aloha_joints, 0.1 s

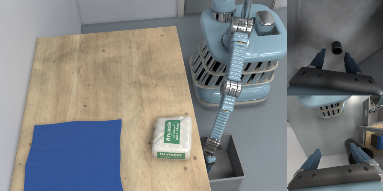R joints -46 32 -7 53 -12 107 37, 451 18 899, 0 0 -100, 0 100 0, 94. L joints 74 95 10 40 -19 14 -45, 304 680 41, 21 17 -96, -33 94 10, 60. Torso joints 250. Camera 648 1740 1971, -1 -65 -76, -100 8 -5
[1.295, 1.651, 0.182, 0.690, -0.328, 0.249, -0.784, 0.64, -0.802, 0.564, -0.124, 0.931, -0.211, 1.871, 0.649, 1.00, 0.250]

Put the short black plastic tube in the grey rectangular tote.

[1.294, 1.622, 0.170, 0.735, -0.326, 0.233, -0.772, 0.64, -0.802, 0.563, -0.124, 0.932, -0.211, 1.870, 0.649, 1.00, 0.250]
